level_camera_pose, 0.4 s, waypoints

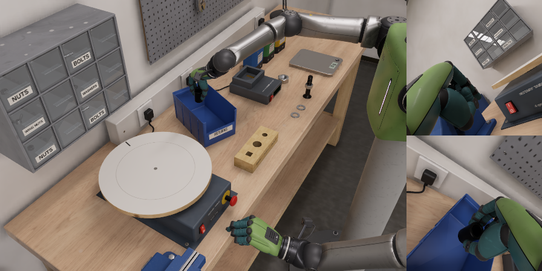R -49 818 1167, -6 100 7, -68 -9 73, 25, tips 15 25 124, 21 66 125, 4 64 125, -12 58 122, -28 60 109. L 40 859 588, -83 47 29, 44 88 -17, 0, tips 21 -44 80, 17 -48 125, 6 -43 74, -10 -40 66, -22 -39 60. Camera 973, -3 66 75, 100 4 0
R488704542494600507432491573025t500500500i500500500m500500500r500500500l500500500 L510715397417547529544588483000t500500500i500500500m500500500r500500500l500500500

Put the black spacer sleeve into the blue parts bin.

R488727544494600507433491573010t500514497i499490497m500495498 Lt500501500
